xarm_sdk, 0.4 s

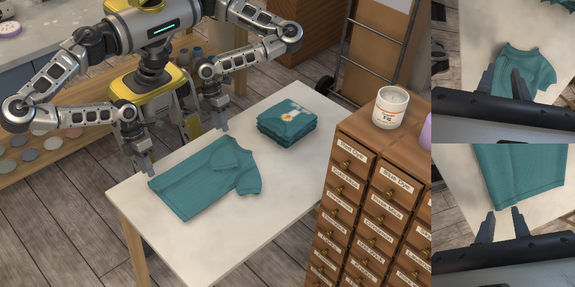R 304 -227 61, 36 1 -93, 93 3 36, 31. L 292 75 63, 36 1 -93, 93 2 36, 30. Base. Camera 1236 -658 1139, -58 43 -70, 62 79 -2
right.set_servo_cartesian([304.1, -227.0, 61.4, 159.0, 0.0, 91.7])
right.set_gripper_position(236)
left.set_servo_cartesian([292.2, 74.6, 62.7, 158.8, 0.0, 91.4])
left.set_gripper_position(231)
base.move(0.0, 0.0, 0.0)

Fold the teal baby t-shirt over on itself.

right.set_servo_cartesian([305.3, -228.0, 70.1, 161.2, -0.3, 91.6])
right.set_gripper_position(275)
left.set_servo_cartesian([295.2, 73.7, 71.8, 161.0, -0.3, 91.4])
left.set_gripper_position(254)
